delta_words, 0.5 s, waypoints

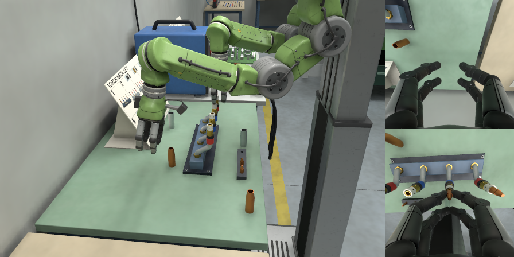R 87 466 1156, 0 100 0, 16 0 99, 5, tips 18 -11 146, 18 11 146, -18 5 145, -18 -5 145. L -134 453 808, -17 99 3, -14 0 -99, 34, tips 18 25 147, 18 -25 146, -18 -25 146, -18 25 146. Base. Camera 652, -1 45 89, 100 3 0

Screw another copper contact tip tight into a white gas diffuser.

R left 5 up 1 near 9 cw 29 close 5t500517492i500475487m500479488r500521488 L right 0t500500500i500500500m500501500r500499500 B500500500
